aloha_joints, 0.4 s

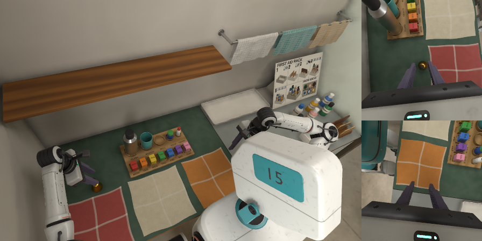R joints 112 66 -85 128 -63 92 -22, 325 -207 911, 1 21 -98, 100 -4 0, 50. L joints 101 64 -90 70 -69 99 -80, 498 411 877, 0 -33 -94, -100 0 0, 42. Torso joints 205. Base. Camera 39 354 1792, 50 -37 -79, -47 -88 12
[1.770, 1.109, -1.566, 1.221, -1.211, 1.722, -1.396, 0.33, 1.956, 1.151, -1.488, 2.232, -1.091, 1.613, -0.388, 0.39, 0.205, 0.000, 0.000, 0.000]

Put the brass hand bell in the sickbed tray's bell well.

[1.695, 1.133, -1.576, 1.249, -1.225, 1.642, -1.419, 0.33, 1.956, 1.151, -1.488, 2.232, -1.091, 1.613, -0.388, 0.39, 0.205, 0.000, 0.000, 0.000]
